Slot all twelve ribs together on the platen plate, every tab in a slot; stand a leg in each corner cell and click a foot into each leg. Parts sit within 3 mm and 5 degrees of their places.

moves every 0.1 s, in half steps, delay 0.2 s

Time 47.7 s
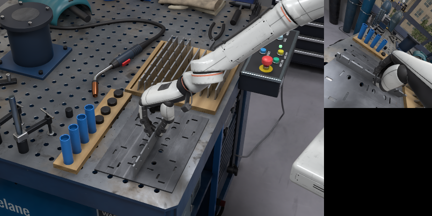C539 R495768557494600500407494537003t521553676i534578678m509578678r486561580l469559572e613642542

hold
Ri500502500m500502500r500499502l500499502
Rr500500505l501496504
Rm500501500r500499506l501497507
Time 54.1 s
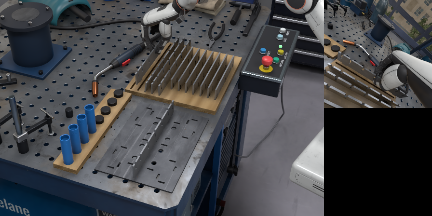C539 R494758660495600502407494537000t521556676i533577678m508577678r486559580l469559573e601663584

Ri497486494r500502499
hold
hold
R502476499
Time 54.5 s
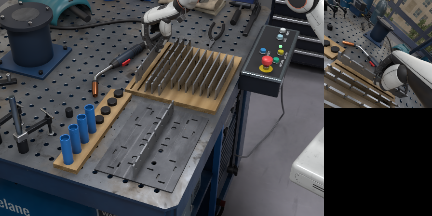C539 R494757660494600502407494537000t521556676i533577678m508576678r486561580l469559572e602663584

R502454495
R499432481
R496430457
R491446428
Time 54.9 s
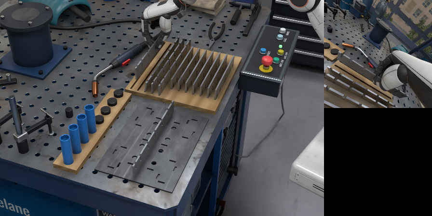C539 R494750659494600502407494537000t521556676i533577678m508576678r486561579l469559572e603660582

R490470405
R487488391
R486492389498498501500
R488494393
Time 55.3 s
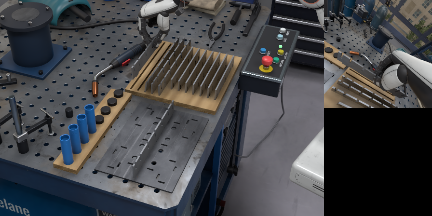C539 R491743640494600503407493537000t521556676i533577678m508576678r486561579l469559572e607652571

R488494393496498500500
R488494393
R489494395
R489494395t503527489m500486492
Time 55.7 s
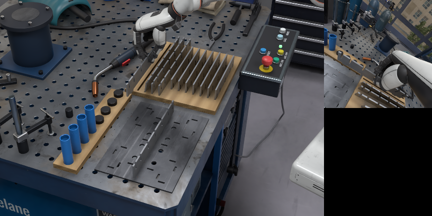C539 R488743617493600501407493536000t521556676i533577678m508576678r486561579l469559572e610647561

R488494393496498500500
R487494391
R488496393
R489496395
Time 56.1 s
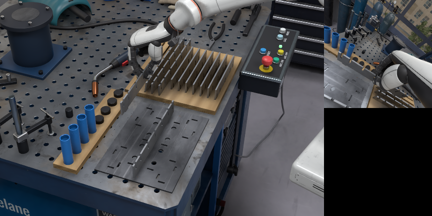C539 R485743593493600500407494536000t521556676i533576678m510576678r486561579l469559572e612644553

R489500395496498501500
R488520404
R491544418
R497568448
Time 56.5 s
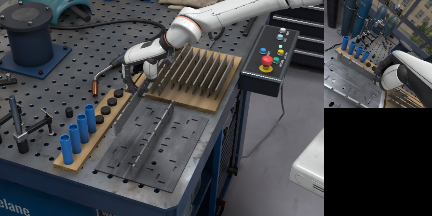C539 R482745571493600499407494535000t521556676i533576678m510576678r486561579l469559572e612643546

R501576476
R504562494
R504542499
R504520500
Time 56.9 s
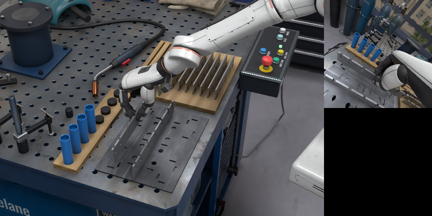C539 R481761563493600498406494535000t521556676i533576678m510576678r486561579l469559572e606646545

R504510500
R503504501
R503502501
hold
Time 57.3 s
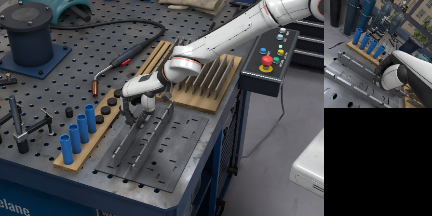C539 R481765563493600498406494535000t521556676i533576678m510576678r486561579l469559572e604647545

hold
hold
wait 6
R504496500498500501500
R503498501
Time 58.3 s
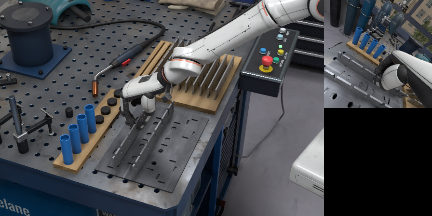C539 R481766563493600498406494535000t521556676i533576678m510576678r486561579l469559572e604647546

R503500501498502501500
R503500501
R504500500
R504500500
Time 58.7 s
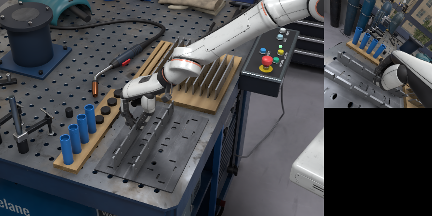C539 R481767563493600497407494536000t521556676i533576678m510576678r486561579l469559572e603647546

R502500499
R502500499
R502500499
R504500500
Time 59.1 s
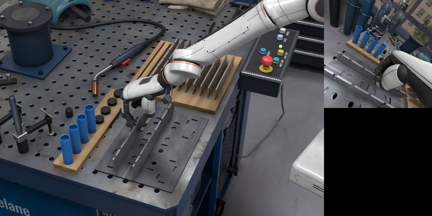C539 R481768563493600497407494536000t521556676i533576678m510576678r486561579l469559572e602648546

hold
hold
hold
R502500499t501514496i499493498m499493497
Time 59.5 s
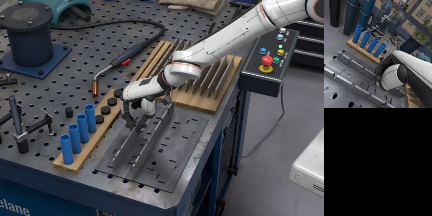C539 R481769563493600497407494536000t521556676i533576678m510576678r486561579l469559572e602648546

Rt500499500i500499500m500499500
Ri500501500m500501500
Rt500499500i500502500m500502500
R504502500t500499499i500503499m500503499
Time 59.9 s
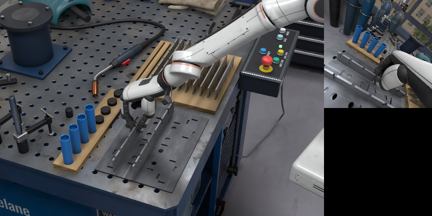C539 R481768563492600497407494536001t521554677i533577678m510577678r486561579l469559572e602648546

Rt500498500i500503500m500503500
Rt500497500i500503500m500503500
Rt500498500m500503500r500499502l500499502
R503492501r500500505
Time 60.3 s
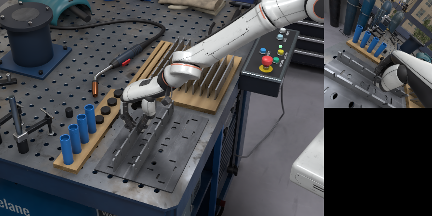C539 R481769563493600497407494536006t521552676i533580678m510580678r486561579l469559572e602648546

R502482499m499501500r500498505l501497507
R502468499i501500500r500497509l501498505
R502456499l501497505
R506448515r500501505l501498504
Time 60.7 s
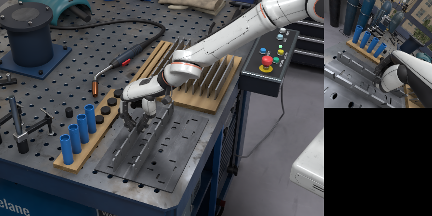C539 R481767563493600497407494536010t521551676i533582678m510582678r486560585l469557577e603647546

R511446539i500501500r500500503l501499504
R517456564499500498500r500500503
R520474584l500501502
R521488597500500496500r500499502l500501502
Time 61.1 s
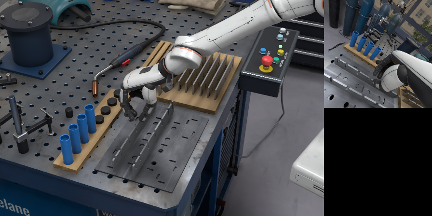C539 R482756569492600497407494536010t521551676i534582678m509582678r486558592l470554582e609645547

R522496601
R522498601501500497500
R525498602500500496500
R525496602
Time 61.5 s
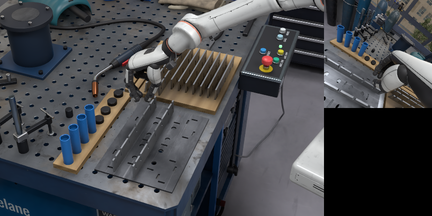C539 R486755590495600497407497536010t521551676i534582678m509582678r486557594l470555584e609646554

R524498600503502497500
R524498600503502497500
R524498600503500497500
R524498600501500497500
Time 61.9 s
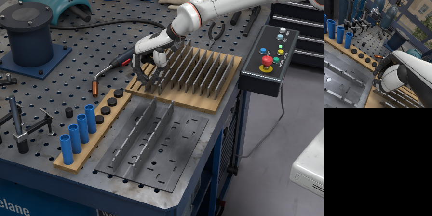C539 R491754612498600497407499536010t521551676i534582678m509582678r486557594l470555584e607648563

R524498598501502497500
R522498599503502497500
R522498599503502497500
R522498594501500497500
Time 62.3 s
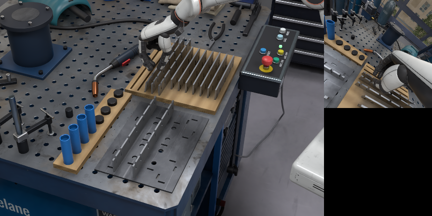C539 R496754634501600498407502536010t521551676i534582678m509582678r486557594l470555584e605654572

R521498586501500497500
R517502566
R512508542
R506512521
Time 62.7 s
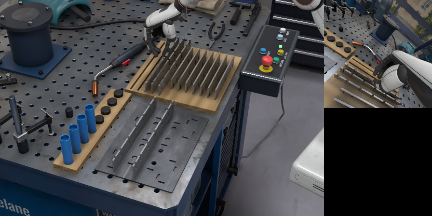C539 R500755654504600498407504537010t521551676i534582678m509582678r486557594l470555584e603660582

R503512507
R502508499
R501506497
hold
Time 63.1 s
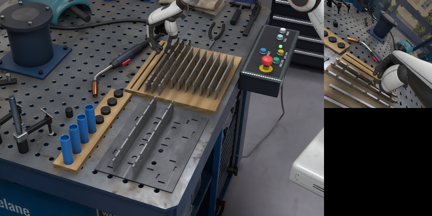C539 R501757658504600498407504537010t521551676i534582678m509582678r486557594l470555584e603662583

hold
hold
R504512499
R504528499
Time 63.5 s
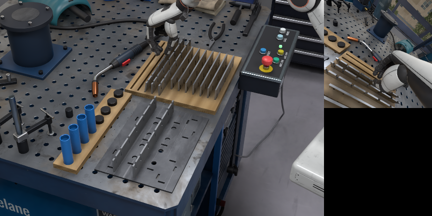C539 R501758658504600499407504537010t521551676i534582678m509582678r486557594l470555584e602662583

R500536500
R498532501
R498522501
R500512500
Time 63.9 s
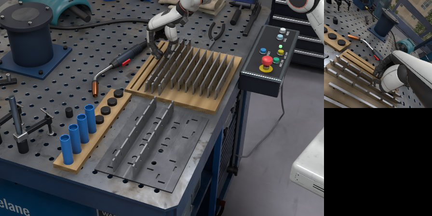C539 R500764658504600499407504537010t521551676i534582678m509582678r486557594l470555584e601664585

R502506499
hold
hold
Rt500501500i500498500m500498500
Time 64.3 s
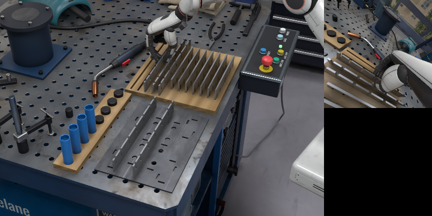C539 R500767658504600499407504537010t521551676i534582678m509582678r486557594l470555584e600665585

Rt500504500i500496500m500495500
Ri500495500
Rt500504500i500495500m500495500
Rt500499500i500495500m500495500
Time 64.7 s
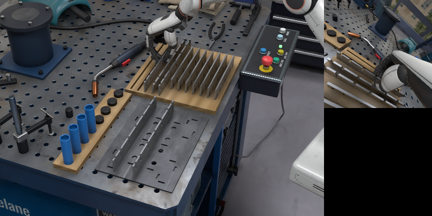C539 R500767658504600499407504537005t521553676i534580678m509579678r486557594l470555584e601665585

Rt501500500i500499500m500499500
Rt501511496i499496498m499496497r500500498l501500499
Rt502524492i498493496m499493495r500500496l501500496
Rt503530489i497488495m499488494r500500496
